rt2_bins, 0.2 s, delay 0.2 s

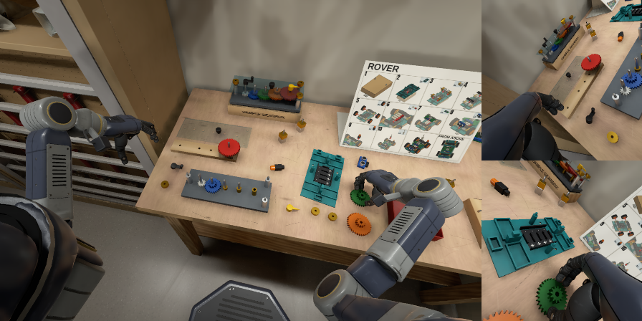R 503 -300 30, 0 0 -100, 94 35 0, 40, tips 15 19 124, 24 74 125, 6 75 125, -10 40 66, -22 39 60. L 439 387 163, 0 0 -100, -90 43 0, 90, tips 15 6 124, 24 -99 125, 7 -99 125, -10 -40 66, -21 -39 59. Base. Head 12 55. Camera 104 16 685, 56 12 -82, 21 -98 0

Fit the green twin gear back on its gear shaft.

0 128 128 127 128 128 128 149 128 128 128 128 128 128 128 128 128 128 128 128 128 128 128 128 128 128 128 128 128 16 128 128 128 128 128 128 128 128 128 128 128 128 128 128 128 128 128 128 128 128
